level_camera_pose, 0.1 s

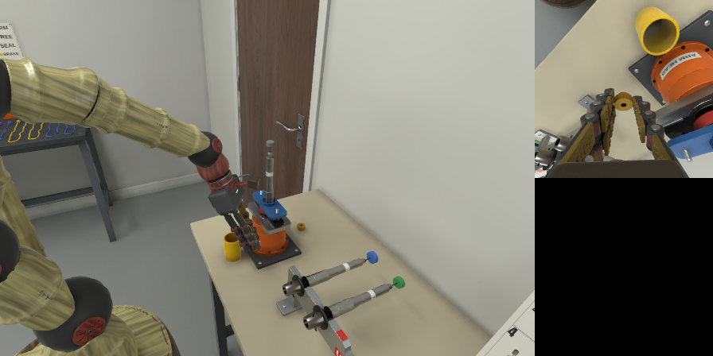R -33 559 622, 39 92 -7, 19 -1 98, 26. Camera 1506, 1 51 86, 100 -2 0
R492640405539592493519499598026

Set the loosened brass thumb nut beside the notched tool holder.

R500649399539591487531500595016
